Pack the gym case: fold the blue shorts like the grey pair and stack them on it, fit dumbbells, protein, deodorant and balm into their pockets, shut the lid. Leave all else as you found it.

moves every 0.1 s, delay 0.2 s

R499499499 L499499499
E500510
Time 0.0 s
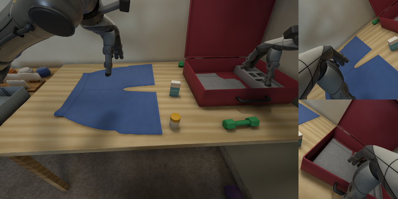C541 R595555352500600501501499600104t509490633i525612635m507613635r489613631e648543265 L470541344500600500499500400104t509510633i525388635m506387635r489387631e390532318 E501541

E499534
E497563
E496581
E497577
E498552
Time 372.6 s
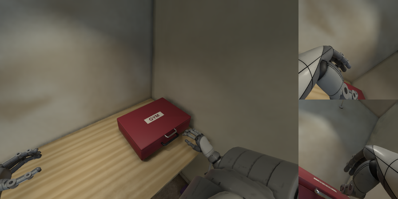C535 R551647363445541572475409533031t515527634i525574635m506574635r489574631e581636238 L398605305580500561561503421059t512487634i525412636m507412635r489411632e360584172 E459536

hold
hold
hold
hold
hold
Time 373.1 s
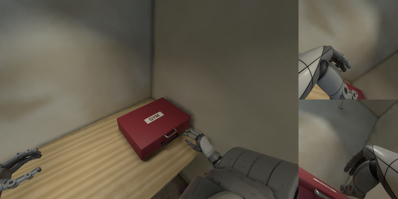C536 R551647363444541572475409533031t515527634i525574635m506574635r489574631e582636238 L398605305580500561561503421059t512487634i525412636m507412635r489411632e360584172 E459536

hold
hold
hold
hold
hold
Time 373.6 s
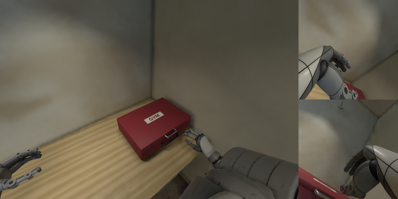C535 R551647363444541572475409533031t515527634i525574635m506574635r489574631e582636238 L398605305580500561561503421059t512487634i525412636m507412635r489411632e360584172 E459536

done
